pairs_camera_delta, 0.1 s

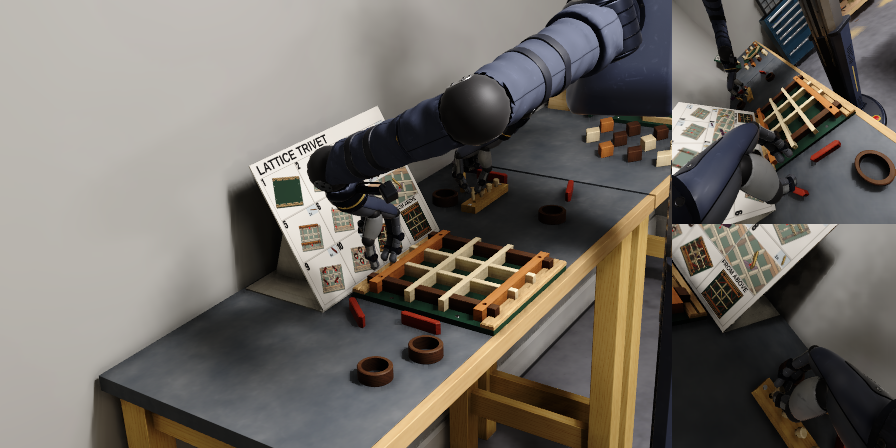R 308 -83 2213, 6 92 39, -97 -4 25, 4, tips 16 37 123, 23 55 124, 7 57 125, -10 42 57, -21 41 52. L 79 59 1692, 6 92 39, -63 34 -70, 23, tips 15 -28 124, 24 -66 126, 6 -66 126, -10 -40 66, -21 -39 59. Base. Camera 866, -6 -92 -39

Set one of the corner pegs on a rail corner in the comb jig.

R: position x=-1 y=-7 z=-3 rotation rx=+0.0 ry=+0.0 rz=-0.1 grip=-4 thumb thumb_x=+0 thumb_y=+13 thumb_z=-5 index index_x=-1 index_y=-5 index_z=-2 middle middle_x=-1 middle_y=-9 middle_z=-4 ring ring_x=+0 ring_y=+0 ring_z=+0 little little_x=+0 little_y=+0 little_z=+0 | L: position x=+0 y=+0 z=+0 grip=+1 thumb thumb_x=+0 thumb_y=+0 thumb_z=+0 index index_x=+0 index_y=+0 index_z=+0 middle middle_x=+0 middle_y=-1 middle_z=+0 ring ring_x=+0 ring_y=-1 ring_z=+0 little little_x=+0 little_y=+0 little_z=-1 | base forward=+0 left=+0 turn_left=+0.0
